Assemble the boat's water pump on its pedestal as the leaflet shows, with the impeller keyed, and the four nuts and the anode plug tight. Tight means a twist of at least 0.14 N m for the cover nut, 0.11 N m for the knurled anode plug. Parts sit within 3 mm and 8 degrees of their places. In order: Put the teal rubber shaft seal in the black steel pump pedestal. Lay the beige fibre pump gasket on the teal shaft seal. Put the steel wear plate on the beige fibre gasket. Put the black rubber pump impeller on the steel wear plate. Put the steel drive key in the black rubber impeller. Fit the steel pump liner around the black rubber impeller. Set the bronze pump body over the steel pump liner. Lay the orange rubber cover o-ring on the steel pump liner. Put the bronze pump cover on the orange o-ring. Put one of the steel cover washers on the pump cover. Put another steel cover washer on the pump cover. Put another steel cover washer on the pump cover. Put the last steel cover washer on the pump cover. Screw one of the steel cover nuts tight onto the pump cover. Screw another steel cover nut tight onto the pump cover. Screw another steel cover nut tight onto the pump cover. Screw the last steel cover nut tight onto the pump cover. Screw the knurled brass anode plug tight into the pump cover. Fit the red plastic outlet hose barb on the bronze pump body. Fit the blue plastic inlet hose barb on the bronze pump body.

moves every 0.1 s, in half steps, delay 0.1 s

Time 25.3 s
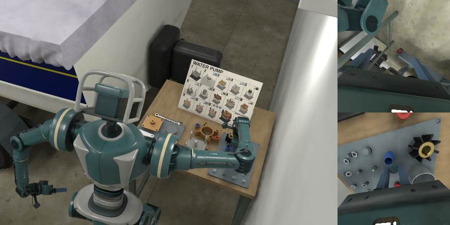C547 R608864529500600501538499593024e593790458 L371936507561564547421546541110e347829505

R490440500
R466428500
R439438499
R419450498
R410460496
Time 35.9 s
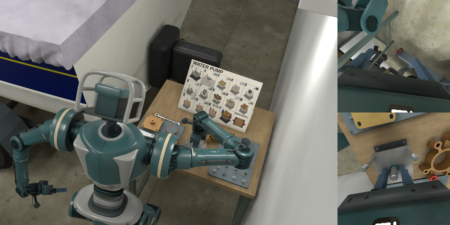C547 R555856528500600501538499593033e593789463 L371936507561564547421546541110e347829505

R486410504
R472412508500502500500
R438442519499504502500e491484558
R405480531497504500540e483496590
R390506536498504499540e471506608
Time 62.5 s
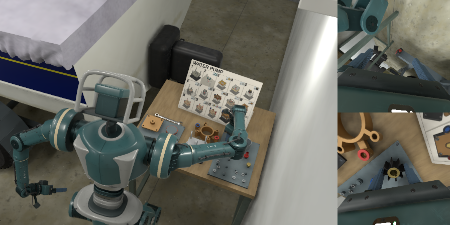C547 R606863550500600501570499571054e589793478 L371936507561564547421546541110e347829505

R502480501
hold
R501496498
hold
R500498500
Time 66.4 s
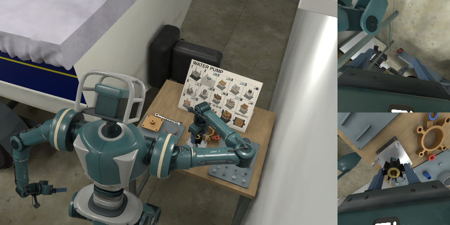C547 R556844528500600501571499571054e593786463 L371936507561564547421546541110e347829505

R499542502
R497528500
R497514500
hold
hold
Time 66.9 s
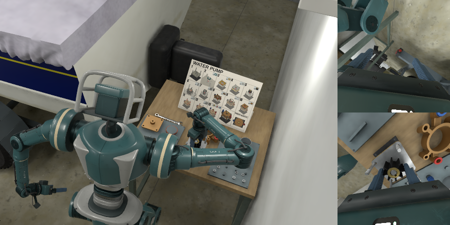C547 R556851528500600501571499571054e593788463 L371936507561564547421546541110e347829505

R499500502500500500514
R499500502500500500508
hold
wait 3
R501468498
R508436496500498500500
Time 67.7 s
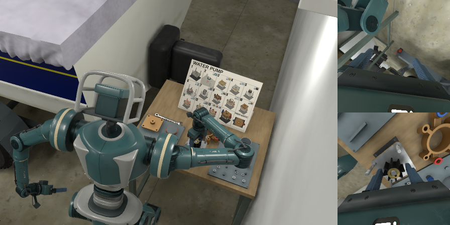C547 R555850528500600501571499571062e593788463 L371936507561564547421546541110e347829505

R530428491500492500500
R555442486500486500500
R585470479499480502500
R601496475499476502494
R605524473500474500500
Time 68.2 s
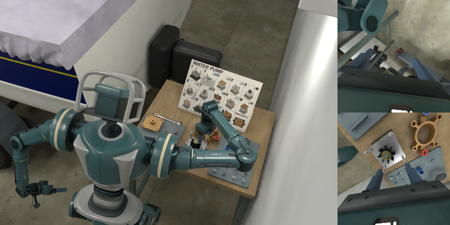C547 R569837525500600501562499579061e594784451 L371937507561564547421546541110e347829505

R601540475501474498494
R598554475500476497500
R592562477498478499494
R576568480500480500500
R561568486500484500494
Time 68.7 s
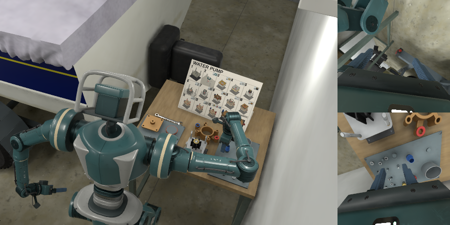C547 R595849518500600501543500590045e593785444 L371936507561564547421546541110e347829505

R535556492
R514540499501496498494
R502520501
R498506499500500500494
hold
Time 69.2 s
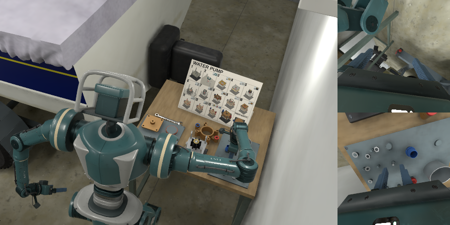C547 R602860517500600501538499593028e593786445 L371936507561564547421546541110e347829505

R500500500500500500494
hold
R499500502500500500494
hold
hold
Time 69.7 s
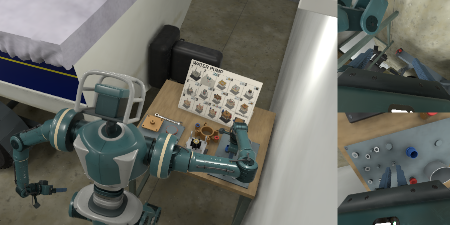C547 R602860517500600501538499593015e593786445 L371936507561564547421546541110e347829505

hold
R501512498500506500500
R501526498500510500500
R501528498
R501520498
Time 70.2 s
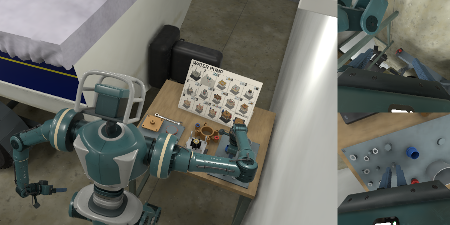C547 R602864517500600501542500591015e593787446 L371936507561564547421546541110e347829505

R500510500
hold
hold
R500500500500500500485
hold
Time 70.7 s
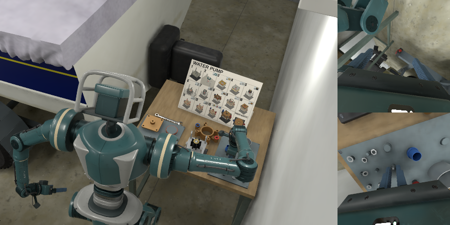C547 R602866517500600501542499591011e593787446 L371936507561564547421546541110e347829505

hold
hold
R500498500
R500486500
R500474500
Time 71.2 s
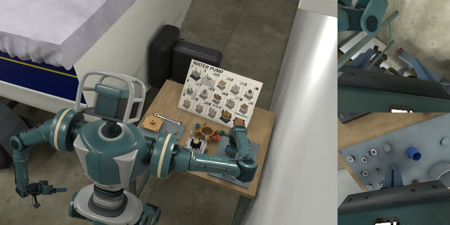C547 R602865517500600501542499591004e593787446 L371936507561564547421546541110e347829505

R500474500
R502482501
hold
R500498500
hold
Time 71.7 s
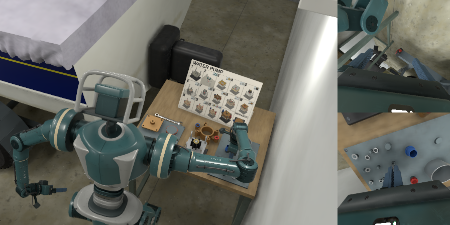C547 R602861517500600501542499591004e593786445 L371936507561564547421546541110e347829505

hold
R483478504
R464458506
R442448514500498500500
R427452520
R418454521500498500500e503494521
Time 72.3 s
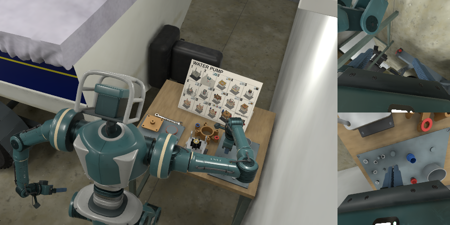C547 R590851519500600501541499591004e593785445 L371936507561564547421546541110e347829505

R418456518500496500500e505492525
R415454518e503494531
R417454519
R418464521499498502500
R424478520
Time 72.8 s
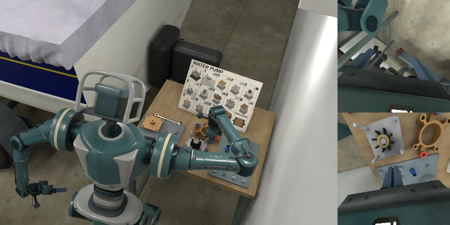C547 R568839524500600501539499592004e594784453 L371936507561564547421546541110e347829505

R440494516500498500500
R460502511500498500500
R479506506
R493506502
R497506500
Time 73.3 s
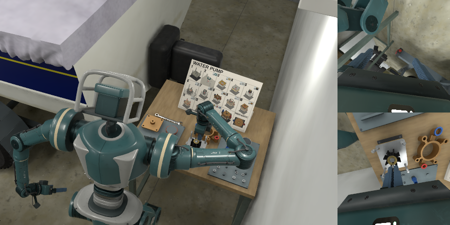C547 R559839527500600501538499592004e593785460 L371936507561564547421546541110e347829505

R498506499
R500506500
R500506500
hold
hold
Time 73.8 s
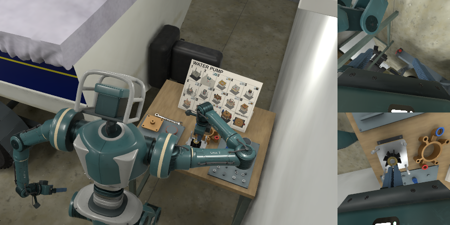C547 R559841527500600501538499593004e593785460 L371936507561564547421546541110e347829505

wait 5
R499502502
R497506500
R496512499
R498518499
R498514499
R498508499
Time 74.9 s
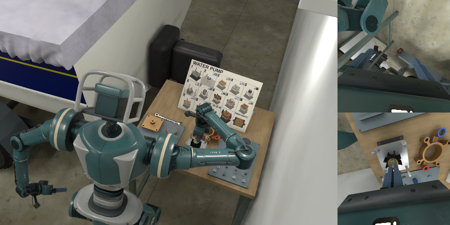C547 R558843527500600501538499592004e593786460 L371936507561564547421546541110e347829505

hold
hold
hold
R498508499
R500514500
hold
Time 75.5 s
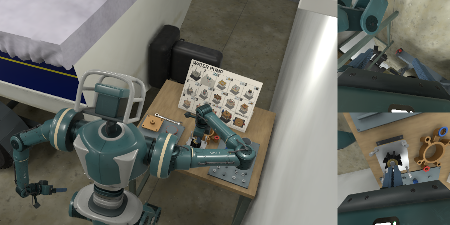C547 R558845527500600501538499592004e593786460 L371936507561564547421546541110e347829505

R500504500500500500514
R500500500500500500508
hold
hold
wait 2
R504470501
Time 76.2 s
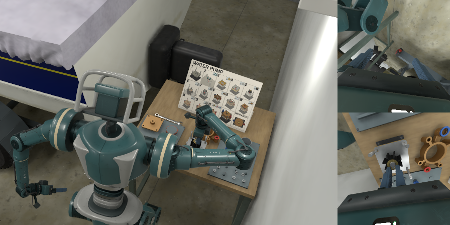C547 R558845527500600501538499593012e593786460 L371936507561564547421546541110e347829505

R517444504
R554450510
R587476517500500500540
R604496521500500500540
R606506522500500500540e501496498
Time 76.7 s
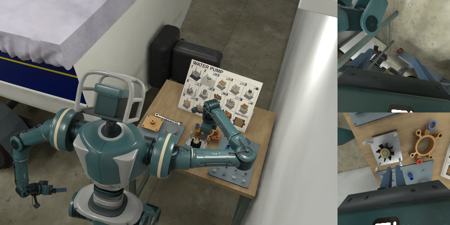C547 R571836530500600501538499592020e594784457 L371936507561564547421546541110e347829505

R605514524500500500540e501496506
R603522523501500498537
R602530521
R600536520
R600538523
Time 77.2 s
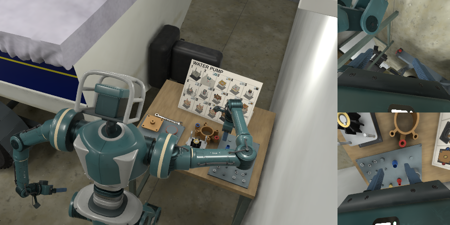C547 R599842536499600501538499592067e593785461 L371936507561564547421546541110e347829505

R602540524
R596538522
R585536516
R555532509
R526528503
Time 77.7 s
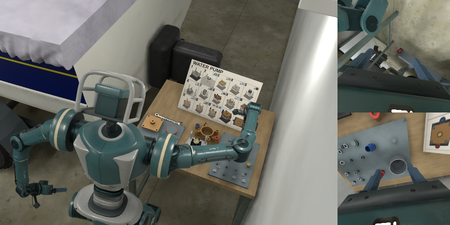C547 R623851540499600501538499592071e591789474 L371936507561564547421546541110e347829505

R507518501
hold
hold
hold
hold
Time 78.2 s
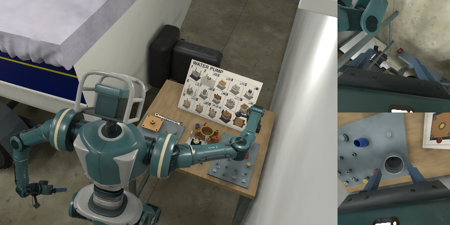C547 R625854541500600501538499592071e591790474 L371936507561564547421546541110e347829505

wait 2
R502522501
R500544503
R499548502
R500534500
R498518499
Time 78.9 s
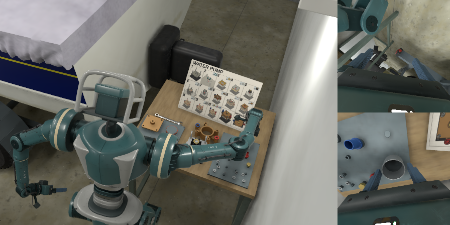C547 R625863541500600501538499592071e590793476 L371936507561564547421546541110e347829505

hold
hold
hold
R500500500500498500496
hold
R500500500500500500496
